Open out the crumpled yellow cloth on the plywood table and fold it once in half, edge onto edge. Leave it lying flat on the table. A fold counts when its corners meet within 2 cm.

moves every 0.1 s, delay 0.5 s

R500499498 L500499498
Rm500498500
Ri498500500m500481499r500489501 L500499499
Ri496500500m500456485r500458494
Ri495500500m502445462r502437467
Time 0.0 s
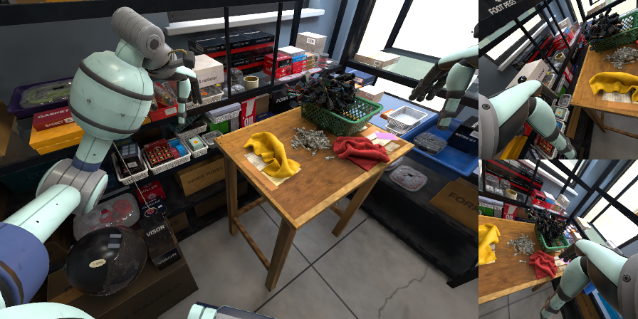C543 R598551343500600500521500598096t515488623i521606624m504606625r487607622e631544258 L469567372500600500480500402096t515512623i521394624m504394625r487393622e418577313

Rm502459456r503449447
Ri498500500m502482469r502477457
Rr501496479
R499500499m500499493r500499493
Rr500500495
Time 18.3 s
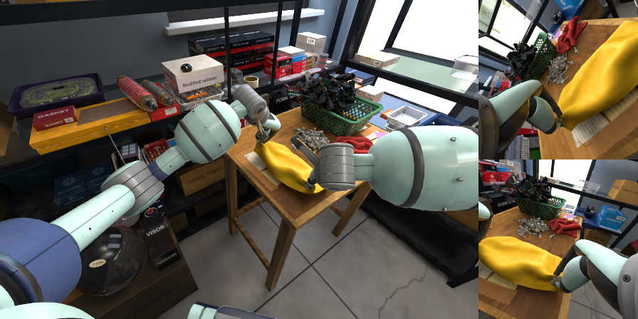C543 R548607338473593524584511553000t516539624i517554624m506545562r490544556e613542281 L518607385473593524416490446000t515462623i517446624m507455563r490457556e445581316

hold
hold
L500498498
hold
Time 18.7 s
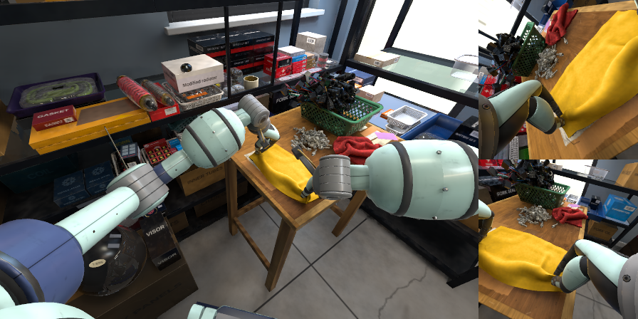C543 R550615339471593522583514554000t516539624i517554624m506545562r490544556e614545280 L520615386470593521417486446000t515462623i517446624m507455563r490457556e449583315

R500498499t502521491i503481491m500500502r500499502 Lt502480492i503518492m500500502r500501502
R499496499t500508498i501494498m500499507r500497506 L500496498t501493498i501505498m500500505r500503506
R499491499t499494501i498507501m500500507r500498506 L499491498t500506501i499493501m500502508r500501507
R499486498t499489501i498512501m500499509r500497507 L499485499501500499500t500512501i498487501m500501509r500502507
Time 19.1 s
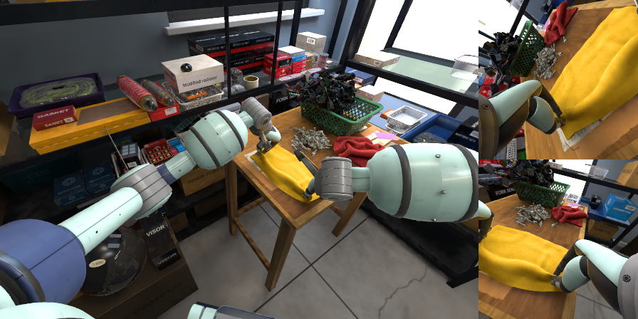C543 R551616339471593522583513554000t516539624i517554624m506545562r490544556e614546279 L520616387470593521417486446000t515462623i517446624m507455563r490457556e450583315

R499482498502500498500t499484500i498516500r500499506 L499481499502500497500t500516500i498484501r500501505
R497482497503500496500t500489500i499511500 L497481497503500496500t500511500i499490501m500500502
R490486493505500493500t500495500i500504500 L490486492504500493500t500504500i500497500m499500501
R484492490506500491500t500501500m500500501 L484492488505500492500t500499500i500501500
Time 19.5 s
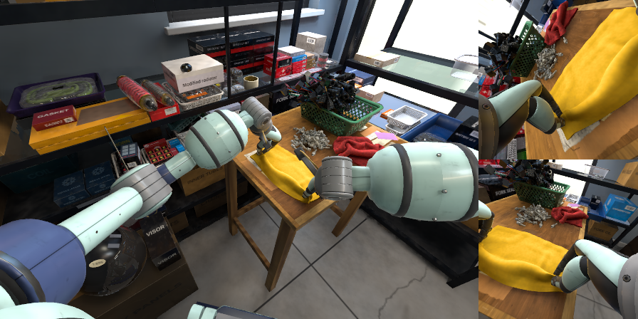C543 R551614339471593522583513554000t516537624i517556625m506544568r490541561e614545279 L520614386470593521417486446000t515463624i517444624m507456568r490459561e450582315

R486497492t500501500 L487497490504500494500m500500501
Rt500501500
R501500498500501499500
hold
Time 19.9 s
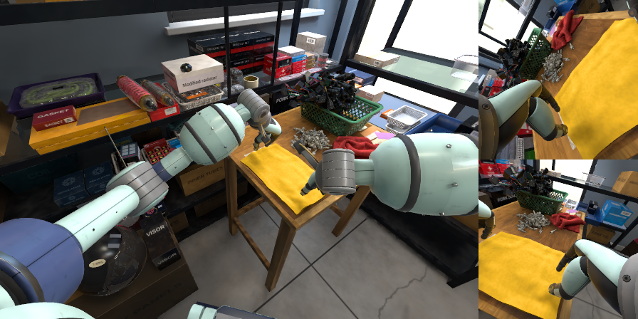C543 R550608339474593525584509554018t515524624i515570625m506543574r490540566e614542280 L520608386475594525416491446019t515477624i515430625m507457573r490460566e448582316

R499499499500500500500
hold
hold
R498508495500498500500 L495507495500498500500
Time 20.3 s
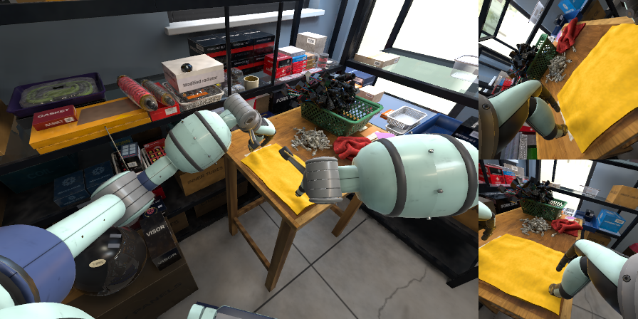C543 R546607337481594529584500554017t515524624i515569625m507543574r490540566e609542284 L516607384481594529416500446017t515475624i515431625m506457574r490460566e440586313

R494516493500497500500 L490515491500497500500
R494520493500497500500 L490520491500497500500
R496518496 L494519495500498500500
R499517497500499500500 L498517497
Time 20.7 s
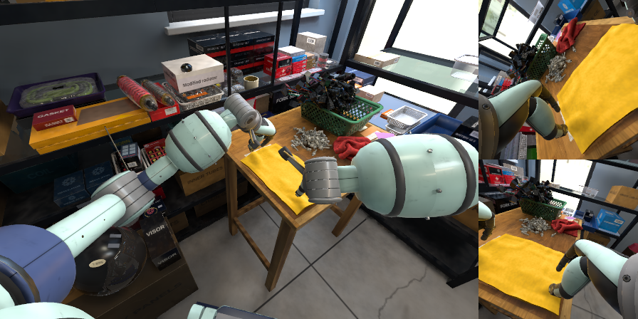C543 R546607337481594529584500554017t515525624i515569625m507543574r490540566e609542284 L516607384481594529416500446017t515475624i515431625m507457574r490460566e440586313

R499513499 L500513498
R499507499 L500506499
L499504499500500500500t500498500i500503500
Ri499499500 Lt501494499i501507499m500500497r500500497
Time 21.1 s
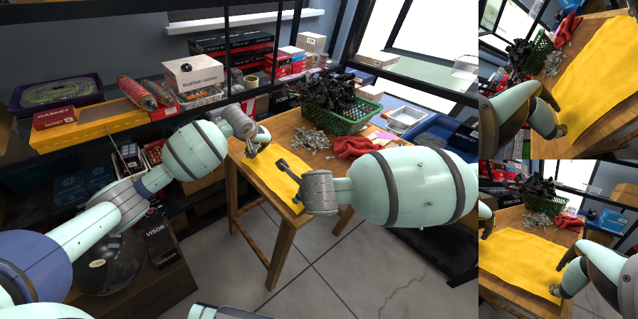C543 R544614335480594528582500557017t515525624i515569625m507543574r490540566e608546285 L513614381480594528418500443017t515475624i515431625m507457574r490460566e437590310

hold
Rt499500500 Lt501493499i501507499m500500497r500500497
Rt500503500i500496500 L499503499t502489498i502511497m500500497r500500497
Rt500509498i501491498m500500499r500500499 L499502499t502482495i503518494m500500497
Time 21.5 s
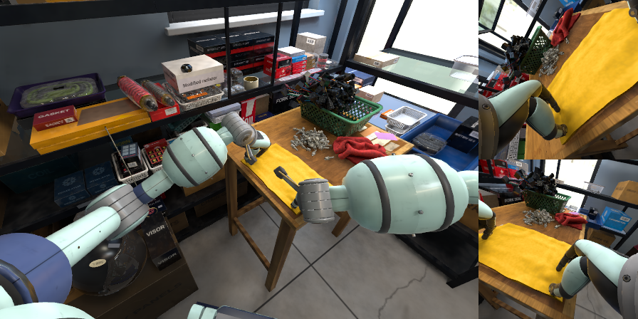C543 R544617335480594528582500558016t515525624i516570625m507543574r490540566e607548285 L513617381480594528418500442017t515475624i515431625m507457574r490460566e437592309

Rt502520494i503480494m500500497r500500497 Lt503476491i504524490m500500497r500500497
Rt503530489i505471488 Lm500500497r500499497
Rm500500497r500500497 Lt502482493i502516493m500500497
R500500499i503482492m500500497r500500497 Lt501484494i500514494m500500497r500499498
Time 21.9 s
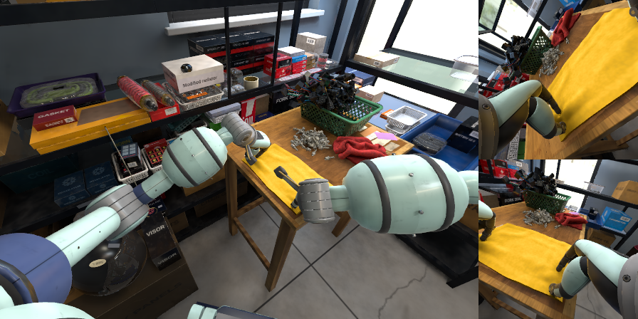C543 R544617335480594528582500558016t515525624i515569625m507543574r490540566e607548285 L513617381481594528418500442005t515468623i516439624m507457570r490460562e436592309

Rt501520492m500500497r500500497 Lt502479491i502519491r500499498
Ri503481492m500500497r500500497 Lt503478491i504521491m500499498
Rt499520491m500500497r500500497 Lt503477490i504522490r500499498
Rt499522490i499480490m500500497 Lm500499499r500499499
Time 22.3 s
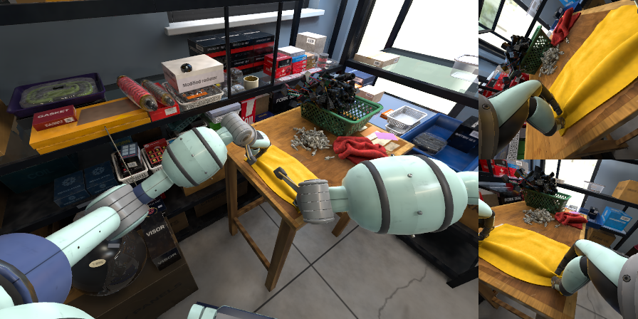C543 R544618335480594528582500558000t517538621i517555622m507543572r490540564e607548285 L513617381480594528418500442000t516462622i519446622m507457567r490459559e436592309

Rt503523490i505478490m500500497r500501498 Lt504475489i505523489m500499499
Ri504478490m500500497r500501498
R500496499m500501498 L500497499i504523488
R502486500t503524489i505477489m500501498r500501499 L502487500500500500500t504474488i505524488
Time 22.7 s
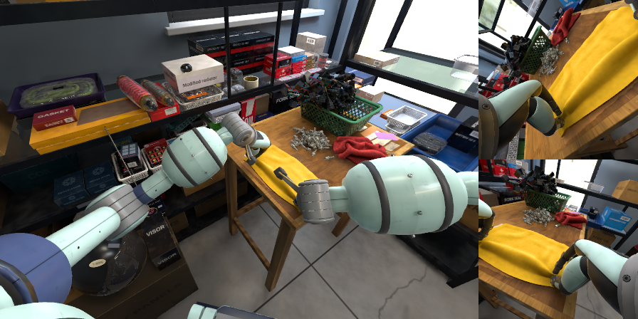C543 R544618335480594528582500558000t517539622i518555623m507544568r490540560e607548285 L513617381480594528418500442000t515462622i517446623m507456564r490458557e436592309

R505475503501500499500 L505475503501500499500
R510468505502500498500r500501499 L510467506
R514468508502500498500t503525489r500501499 L515468509501500498500t504473488
R517473511502500497500 L519472512502500497500i505524487
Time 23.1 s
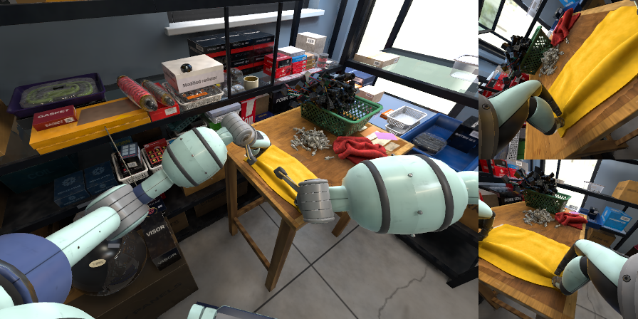C543 R544617335480594528582500558000t516539622i517555623m507544564r490541557e607548285 L513617381480594528418500442000t515462623i517446624m507455563r490457556e436592309

R516481511i505476488 L517480510502500497500
R508490506t503526488 L509489505i505525487
R502496501 Lt504473487
hold
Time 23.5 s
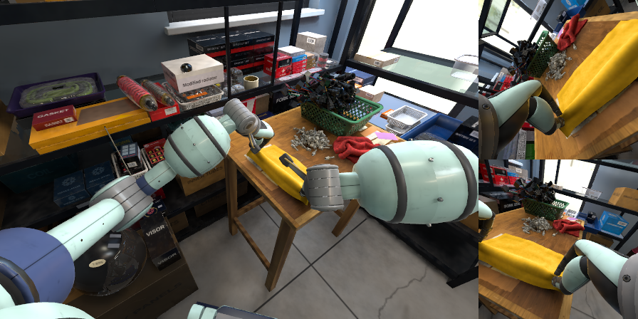C543 R548606338482594530582497558000t516539622i516555623m507545563r490542556e611541283 L517606384482594529418502442000t515462623i517446624m507455562r490457556e441586313

hold
Lt504472487
hold
hold
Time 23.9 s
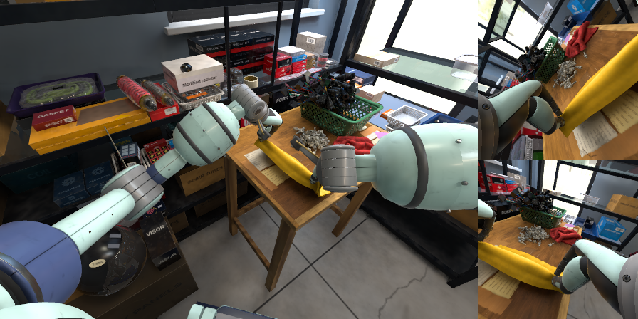C543 R552601341484594531582495557000t516539623i516555624m507545563r490543556e613537281 L521601387484594530418505442000t515462623i517446624m507455562r490457556e445583314

R499500499
Li505526486
hold
hold
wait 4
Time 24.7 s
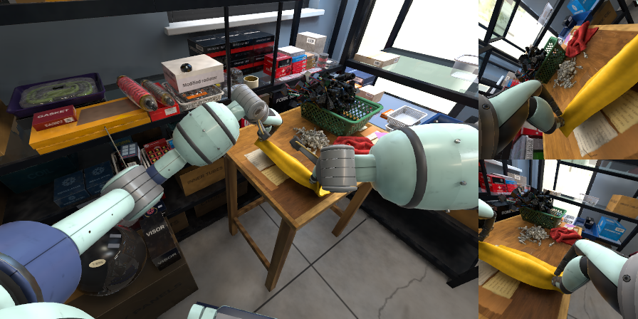C543 R552601341484594531582495557000t516539623i516555624m507545563r490543556e613538281 L521601387484594531418505442000t515461623i517446624m507455562r490457556e445583314

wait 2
R506507503499500501500 L507507503499500502500
R512515507498500503500 L515515507498500504500
R514521508498500503500 L517520507498500504500
R511522506498500502500 L513521505499500502500
R505521503 L507520503
R502517502 L503517501
R501510500 L501510500
hold
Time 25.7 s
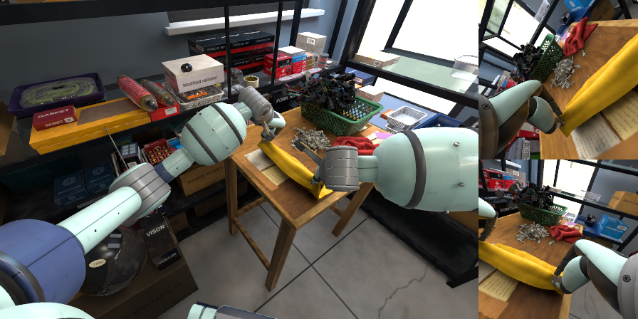C543 R556606343481594529582499557000t516539623i516555624m507545563r490543556e615540279 L526606389480594528418500442000t515461623i517446624m507455562r490457556e451582315

hold
hold
hold
Rt503526488 Li505526487
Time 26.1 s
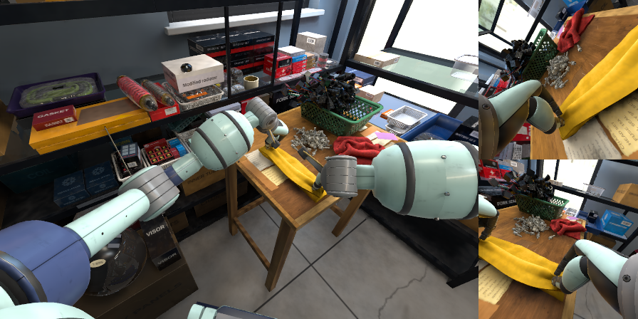C543 R558613345481594528582500558000t516539623i516555624m507545563r490543556e616544278 L528613391480594528418500442000t515461623i517446624m507455562r490457556e454583314

Rt502519492i503482492m500500502r500500502 Lt502480492i503519492m500500502r500501502
Rt500505499i501495499m500499507r500498506 Lt501494498i501505498m500501507r500502506
Rt498496501i497504501r500499507 Lt500504501i499494501m499500507r500503507
Rt497494501i493506501m499499508r500500507 Lt500505501i498492501m499501509r500501506
Rt499494501i495506501m499500506r500499505 Lt500505501i498493501m500500502r500500505
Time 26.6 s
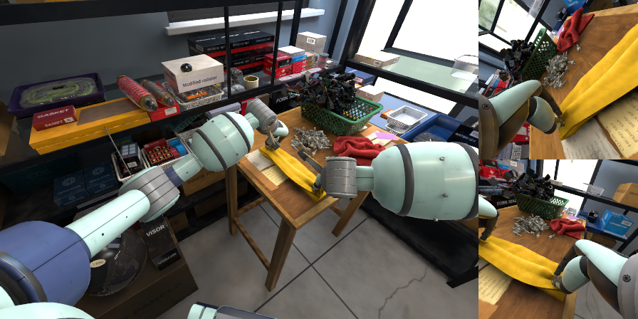C543 R558614345481594528582500558000t516539623i516555624m507545563r490543556e615544278 L528613391480594528418500442000t515461623i517446624m507455562r490457556e454584314

Rt500495501m500500502 Li499497500m500500502
R500497498t500495501i499505500m500500502 L499496498t500504500i499496500m500500502r500500502
R500493498t501499500i500500499m500500501 L500492498t500501500i500499500m500500502
R500486499t501497500i500503500 L500483498t500504500i500496500
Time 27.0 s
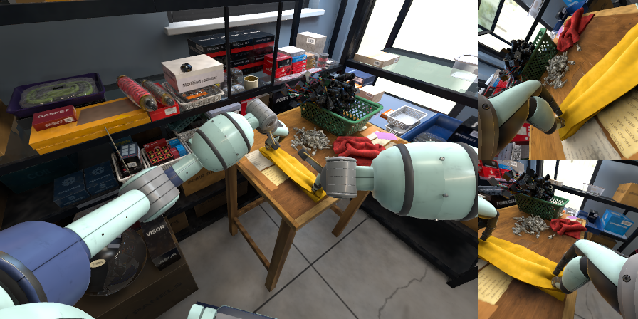C543 R558614345481594528582500558000t515537624i517557625m507543569r490541562e615544278 L528613391480594528418500442000t515464624i517444625m506456569r490460562e454584314

R500479499t500494500i500506500e500488501 L500473498t500501500i500499500m500500501
R500475499t500490500i500510500 L498464498t500505500i499495500
R500476499t500490500i500510500 L496460498t500507500i499493500
R501483499 L491459496500500499500t500510500i500490500e498480510
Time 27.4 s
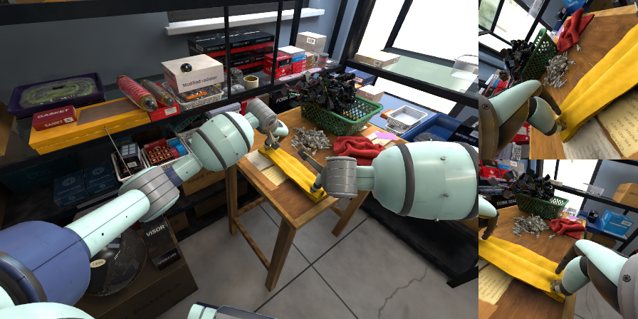C543 R558613345481594528582500558008t515530625i515563625m506543574r490540566e616544278 L528612391480594528418500442008t515469625i515437625m506456574r490460566e454583314

R502489500 L484461494501500499500t500511500i500489500
R502492501 L477465492501500498500t500511500i500489500
R502492501 L474470491501500498500t500511500i500489500
R502492501 L471474490502500498500t500509500i500492500
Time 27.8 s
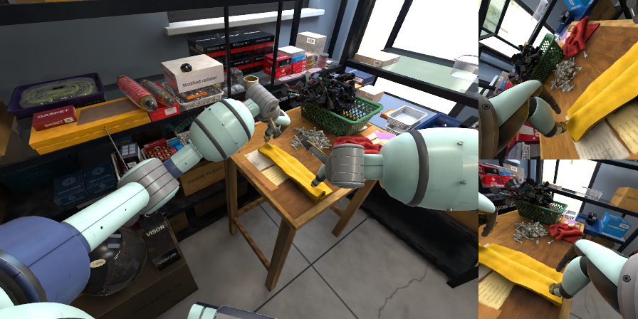C543 R558605345481594528582500558019t515523625i515570625m506543574r490540566e616539278 L528601391480594528418500442012t515472625i515435625m506456575r490460566e454580316

R503492501 L470477489502500498500
R503492501 L469481489501500497500
R502493501 L471484490501500497500
R501496500 L481490493
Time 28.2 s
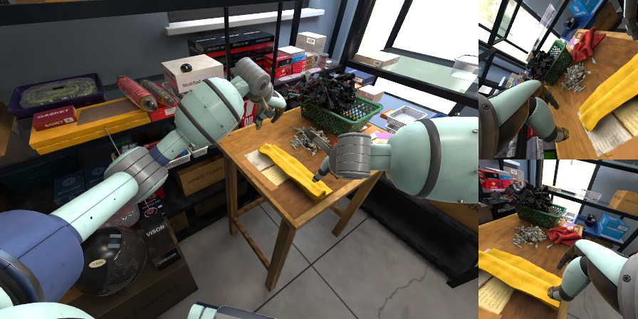C543 R559600345481594528582500558026t515519625i515575625m506543574r490540566e617536277 L519585388483594530418503442034t515487625i515419625m506456575r490460566e446575319

hold
hold
hold
R496499498503500496500t500499500i500501500 L513508502502500497500t500501500i500498500
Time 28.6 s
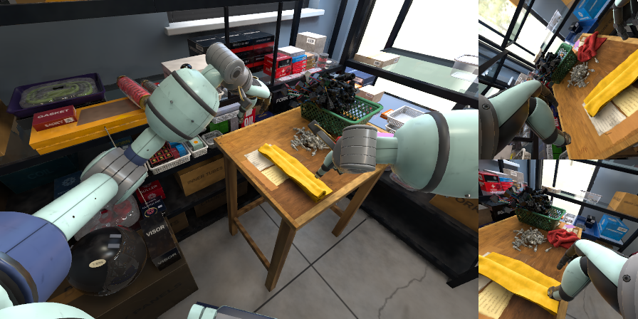C543 R560597346481594528582500558026t515519625i515575625m506543574r490540566e618535276 L509577385486594532419508443042t515492625i515415625m506456575r490460566e437575318

R492500498506500492500t500495500i500505500 L526518505504500495500t500505500i500495500
R491501499508500491500t500492500i500508500 L531526505505500494500t500508500i500491500
R493503499507500491500t500490500i500510500 L529526504505500493500t500509500i500491500
R493505498506500491500t500489500i500511500 L526528502505500494500
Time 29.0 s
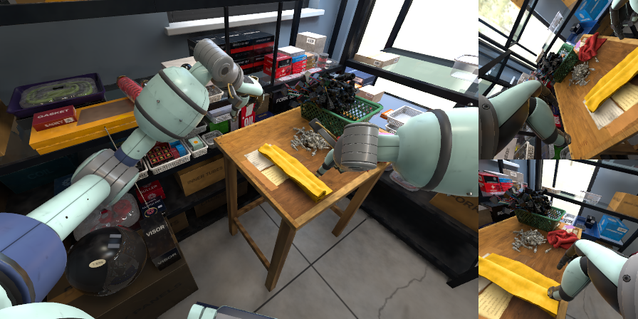C543 R560597346481594528582500558026t515519625i515575625m506543574r490540566e618534276 L505576384487594532419508443042t515492625i515415625m506456575r490460566e433575318

R494505498506501492500t500489500i500511500 L524529501505501494500
R495507498505501493500t500489500i500510500 L521531499504501494500
R497509499505500493500t500493500 L518532498504500494500
R498513499504500494500 L514532497504500495500
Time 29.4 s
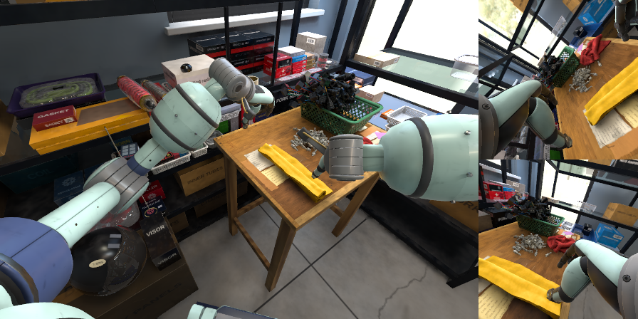C543 R558597347490593535581487557034t515513625i515581625m506543574r490540566e614535279 L516584386493593537420517443051t515498625i515408625m506456575r490460566e437580316

R499517499503500496500e488504509 L510530495503500496500
R499519500502500497500e485501510 L506524495502500497500
R500517501502500498500e488504508 L503517495502500498500
R500512500 L501510496
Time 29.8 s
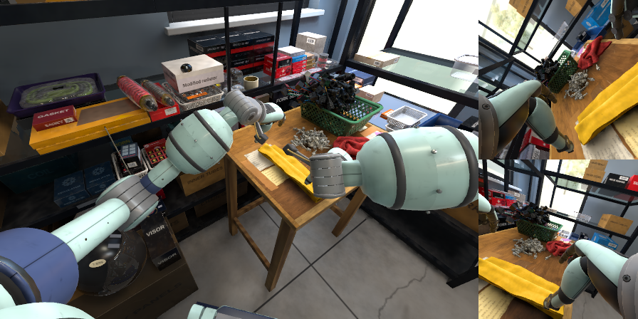C543 R557601347502590543579472555056t515498625i515595626m506543574r490540566e608537285 L527598387502590543421528445058t515503625i515404625m506456575r490460566e442590310

hold
hold
hold
L500499499
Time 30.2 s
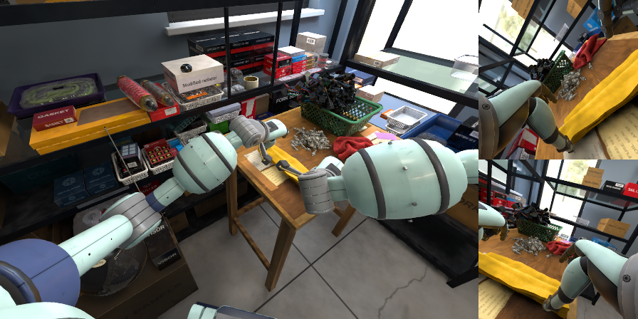C543 R557607348507588546577466554057t515498625i515596626m506543574r490540566e604537288 L530608386506589546422533446058t515503625i515404625m506456575r490460566e443595306

hold
hold
R500498499
hold
hold
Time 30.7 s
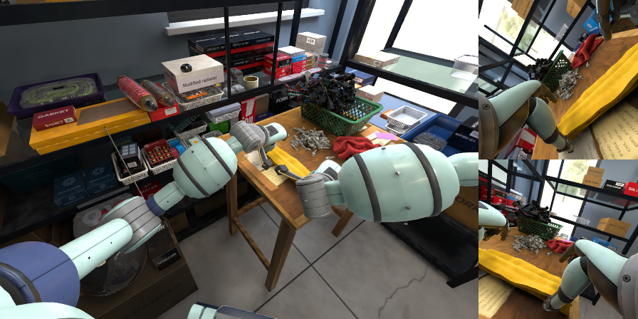C543 R557609348507588546577466554057t515498625i515596626m506543574r490540566e603539288 L530610386506588546423534446058t515503625i515404625m506456575r490460566e443597304

hold
R505499502 L505499502
R510498506 L510498506
R514498509 L514497508
R515498509 L515497509
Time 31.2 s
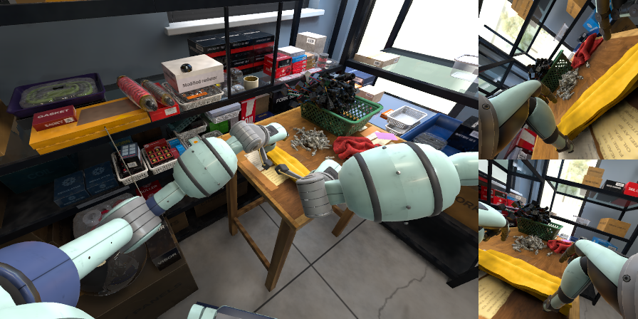C543 R557609348507588546577466554057t515498625i515596626m506543574r490540566e603539288 L530610386506588546423534446058t515503625i515404625m506456575r490460566e443597305

R515498509 L515497509
R515497510 L515497509
R515497510 L515497509
R516496510 L515496510
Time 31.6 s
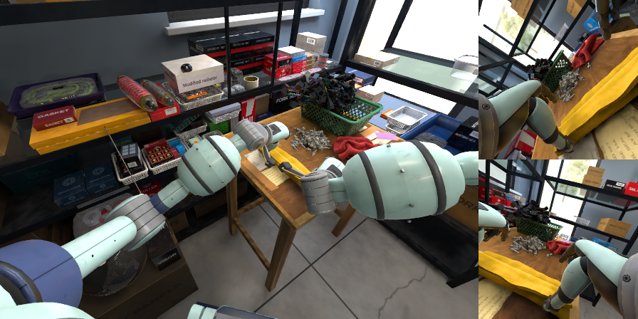C543 R560609350507588546577466554057t515498625i515596626m506543574r490540566e605538287 L534610389506589546423534446058t515503625i515404625m506456575r490460566e447595306

R515494509 L515494509
R513491508 L513490507
R508484505 L508482504
R504477502 L504475501
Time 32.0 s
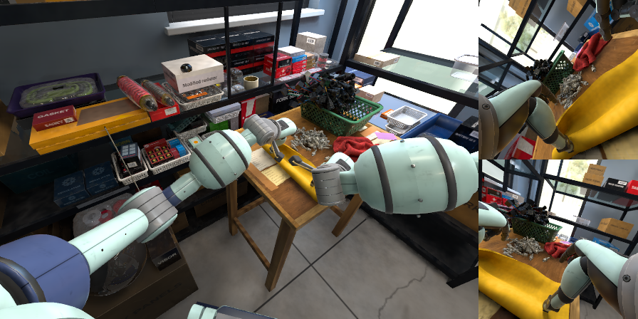C543 R566608354507588546577466554057t515498625i515596626m506543574r490540566e608537285 L539609392506589546422533446058t515503625i515404625m506456575r490460566e452593308

R500472499 L501471499
R500473499 L500471498
R500482498 L499480498
hold
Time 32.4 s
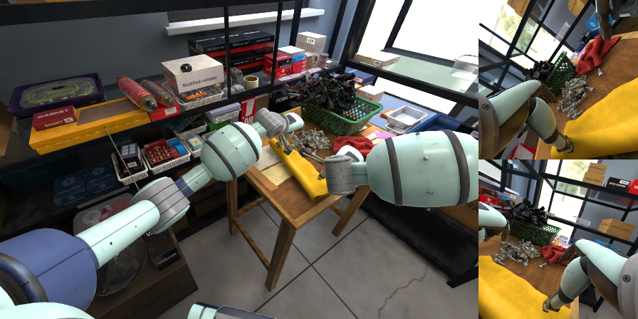C543 R572605358507588546577466554057t515498625i515596626m506543574r490540566e611535282 L545606397506589546423533446058t515503625i515404625m506456575r490460566e459588310

L499499499
hold
R498500498t500501500i500499500 L499499498i500502500
R489501491498501503500t500504500i500495500 L493501495498501503500t500496500i500505500
